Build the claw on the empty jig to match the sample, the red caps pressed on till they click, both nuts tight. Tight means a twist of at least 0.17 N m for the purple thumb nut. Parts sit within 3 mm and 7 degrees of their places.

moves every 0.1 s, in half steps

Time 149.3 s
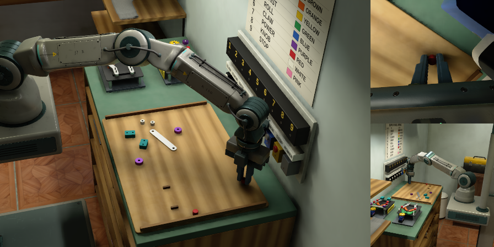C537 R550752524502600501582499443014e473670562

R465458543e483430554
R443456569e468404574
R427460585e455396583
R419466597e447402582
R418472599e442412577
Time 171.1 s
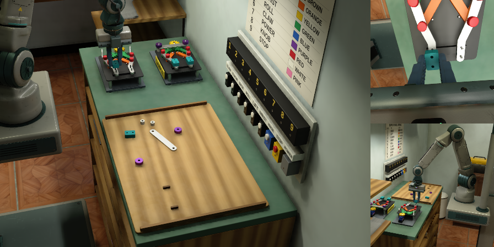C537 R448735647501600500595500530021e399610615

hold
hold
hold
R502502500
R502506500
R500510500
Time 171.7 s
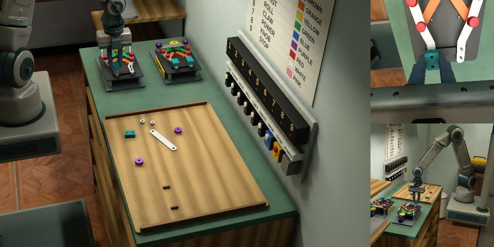C537 R448737647501600500596499530021e400610616

R500512498
R500516498
R502518500
R502512500
hold
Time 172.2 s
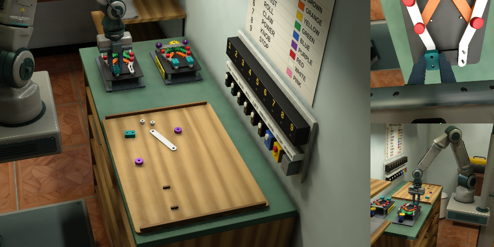C537 R449740647501600500595499530021e402612618

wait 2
R500502500500500500514
R500500500500500500510
hold
R500500500
R500498500
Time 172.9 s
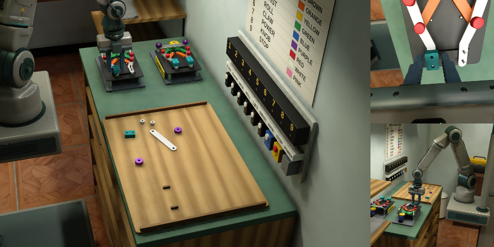C537 R449740647501600500595499530031e402612618

R500488500
R501478496500502500500
R503472483500510500500
R510470464500524500500
R517476432500548500500
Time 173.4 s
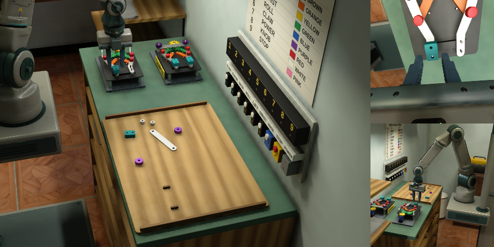C537 R449735643501600500598499522031e400609613

R524486405500568500503
R531496385500580500500e504488467
R532502377500584500503e510494474
R532508377500586500500e517498481
R532514377500586500500e529504489
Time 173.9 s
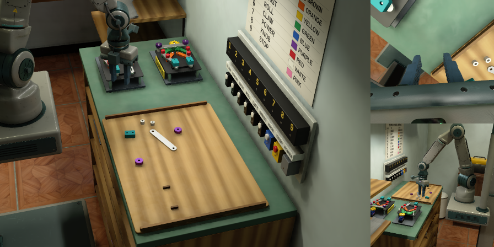C537 R457734614501600501588500453037e402606605

R534520377498586500500
R532524377498586500500
R531528383500582500500
R530536391500576500500
R524542413498560500500
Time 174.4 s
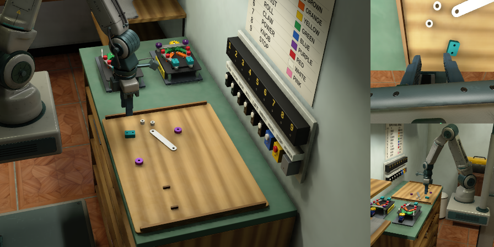C537 R464741583500600501532501405037e417611603

R516546440498542500500e570534504
R507538470500522498500e549526502
R502528489
R500514498
hold
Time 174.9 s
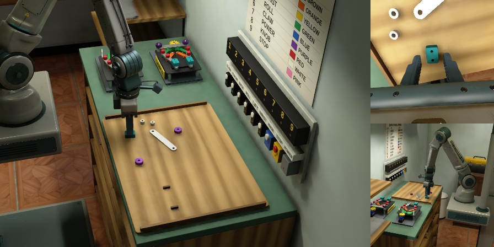C537 R466749574501600500513500401037e428616603

R500500500500500500500
hold
R500502500
R500512500
R500522500
R502526500
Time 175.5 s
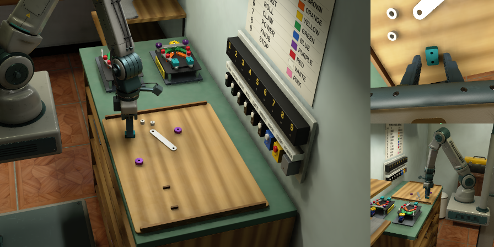C537 R466752575501600500513500401037e430618603

R500522500
hold
hold
R500500500
R500500500500500500473
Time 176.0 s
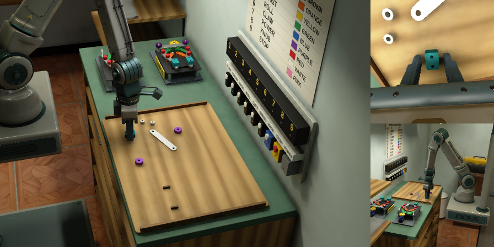C537 R466755575501600500513500401037e433619602

hold
hold
hold
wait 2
R500488500
R501472506500496500500
